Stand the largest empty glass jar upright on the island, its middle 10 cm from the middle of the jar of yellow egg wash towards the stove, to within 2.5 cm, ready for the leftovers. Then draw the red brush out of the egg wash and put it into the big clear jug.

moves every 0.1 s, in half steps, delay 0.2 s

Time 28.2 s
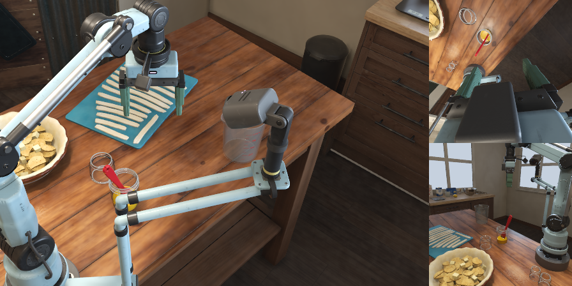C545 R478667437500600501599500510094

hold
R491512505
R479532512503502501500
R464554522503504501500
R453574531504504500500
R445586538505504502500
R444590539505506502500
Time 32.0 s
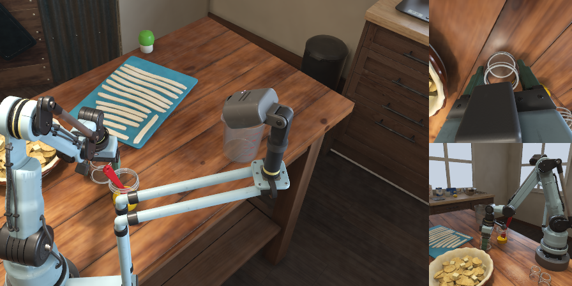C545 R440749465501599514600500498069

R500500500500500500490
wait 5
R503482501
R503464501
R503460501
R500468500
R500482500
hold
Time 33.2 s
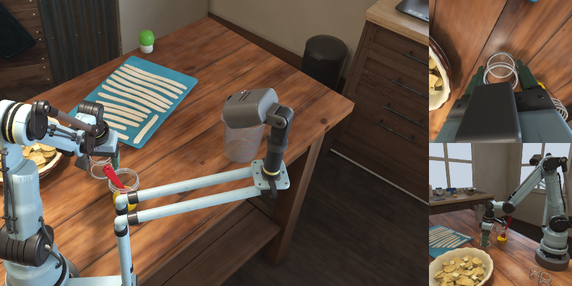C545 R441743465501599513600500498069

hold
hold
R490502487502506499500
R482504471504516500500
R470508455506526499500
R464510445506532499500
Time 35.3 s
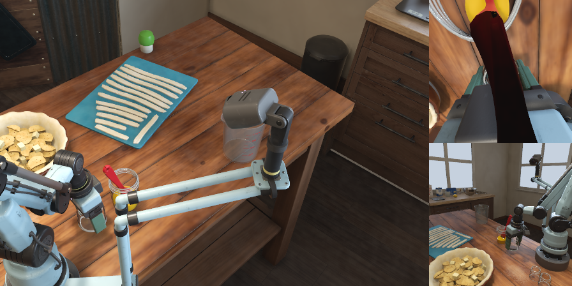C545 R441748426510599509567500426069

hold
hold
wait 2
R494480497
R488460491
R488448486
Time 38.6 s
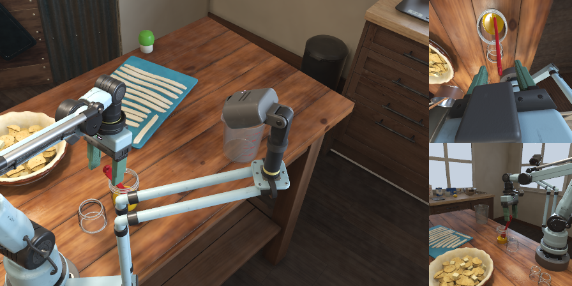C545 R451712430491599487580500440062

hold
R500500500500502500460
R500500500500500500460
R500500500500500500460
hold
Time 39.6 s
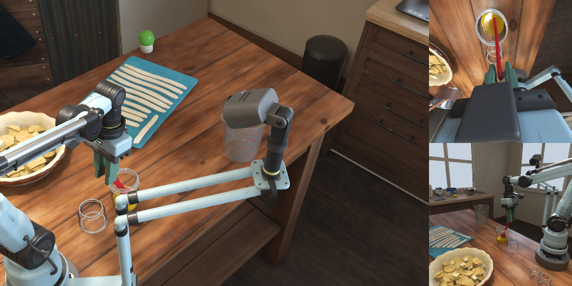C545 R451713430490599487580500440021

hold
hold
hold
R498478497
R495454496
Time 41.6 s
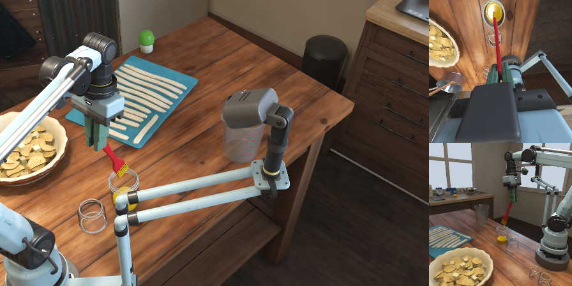C545 R450684427492599486586500450011

R524478498500448500500
R526480501500446500500
R532480507497446499500
R537480513496446500500
R541482520493446499500
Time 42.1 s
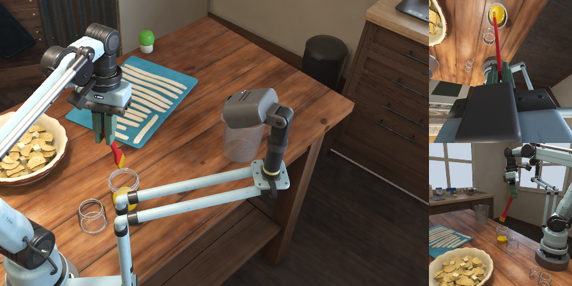C545 R457679428499599483600500495011

R545484527490446499500
R552484539488446495500
R560486549485448494500
R566488557483450491500
R570488564481450490500
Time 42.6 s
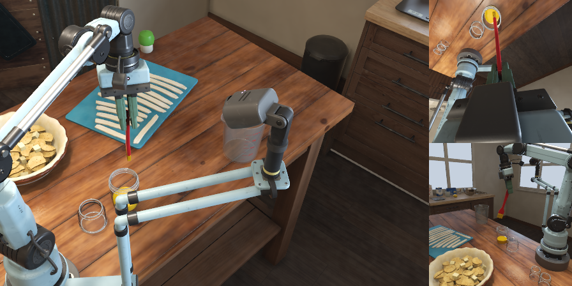C545 R470675437511596475591500541011

R573488569481450488500
R577488571482450485500
R578488573486450483500
R578488573487450482500
R575490572489450481500
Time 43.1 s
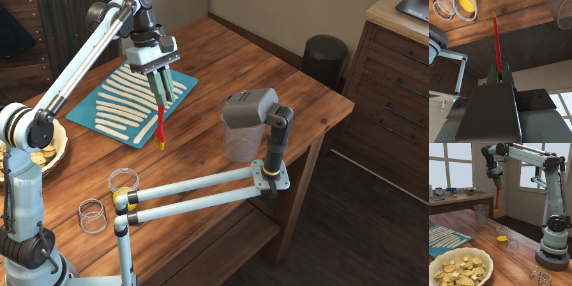C545 R490671456535589470564500577011

R575492572488450479500
R572490574490450478500
R571490577492450477500
R572488579496450477500
R574488578499450478500
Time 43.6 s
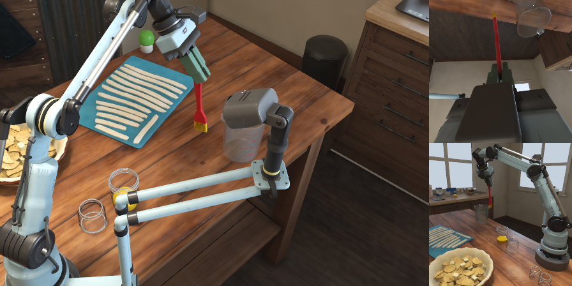C545 R507669473559578482529501596011

R572492574499452478500
R563498568502458478500
R541514544504472486500
R519526521503486494500
R506522506501494497500
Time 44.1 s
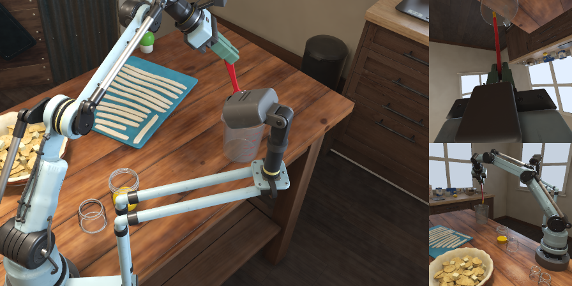C545 R524670491575566507490500600011

R503508501
hold
hold
R500518500
R501540502
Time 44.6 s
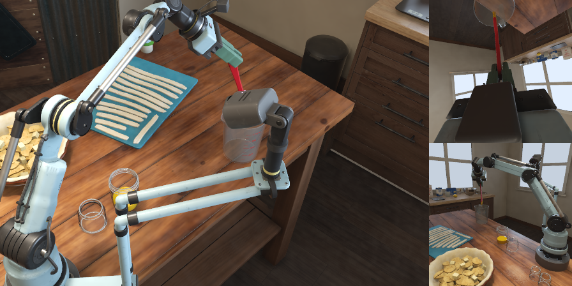C545 R525672491575566508489500599011

R504564502
R505580504
R506594503
R505596504
R505588502
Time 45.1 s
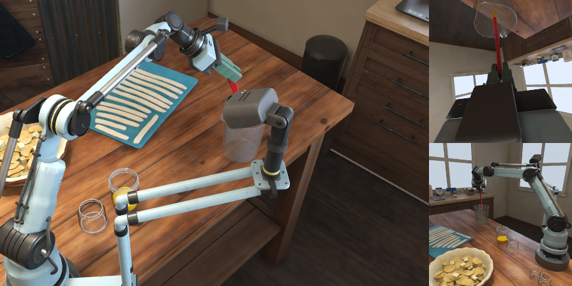C545 R526689492575565508489500599011

R505576502
R504558500
R500544500
R498534501
R498526501501500502521
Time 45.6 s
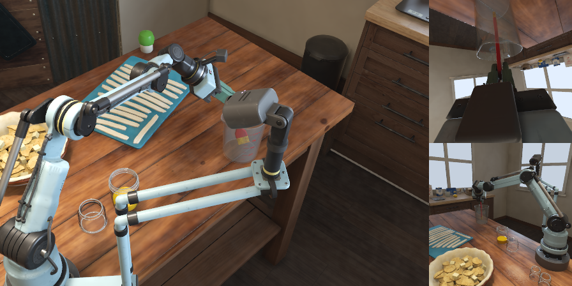C545 R527707492575565508489500599011

R500514500
hold
R500500500
hold
hold
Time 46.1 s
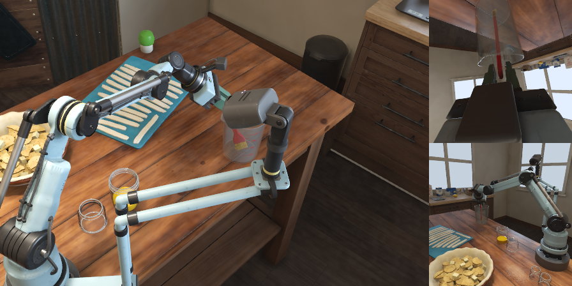C545 R527710492575566509489500599032

hold
hold
R487482498
R475460496500500500540
R460438495500500500540
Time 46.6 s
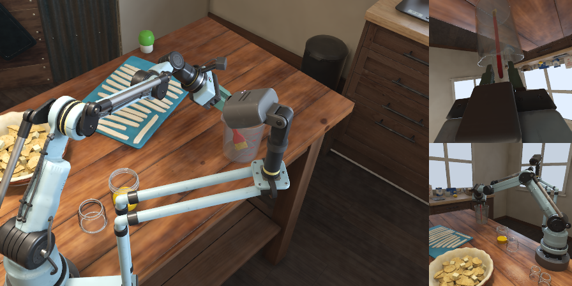C545 R526709492575566509489500599032

R458430494500502500540
R465438495499500498540
R476456498499500498540
R487476498500500500540
R496492500500500500526
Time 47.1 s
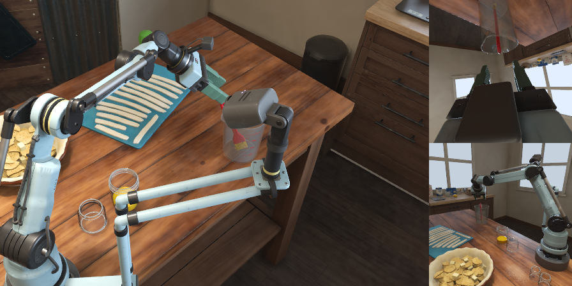C545 R516694491575566508489500599073

hold
hold
hold
hold
hold
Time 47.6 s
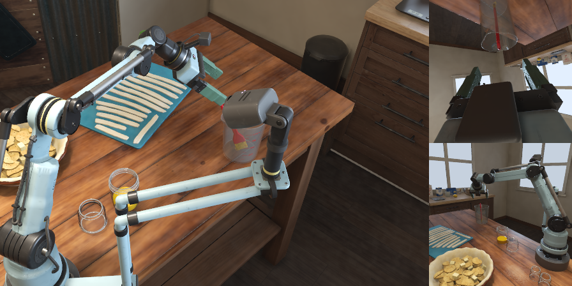C545 R516693491575566508489500599094

hold
hold
hold
hold
hold
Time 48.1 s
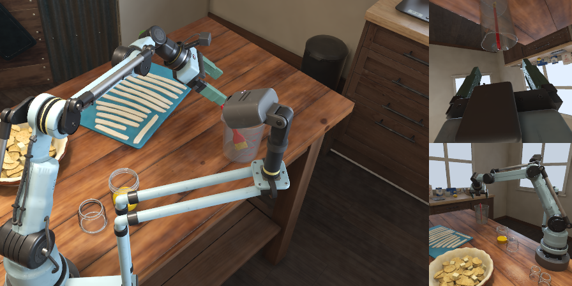C545 R516693491575566508489500599094

hold
hold
hold
hold
hold
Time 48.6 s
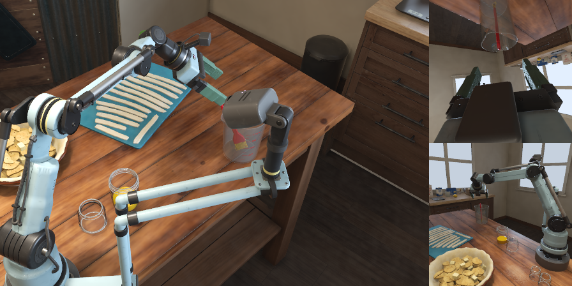C545 R516693491575566508489500599094

hold
hold
hold
hold
hold
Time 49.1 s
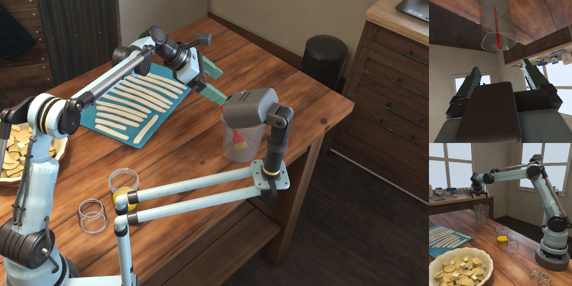C545 R516693491575566508489500599094

done
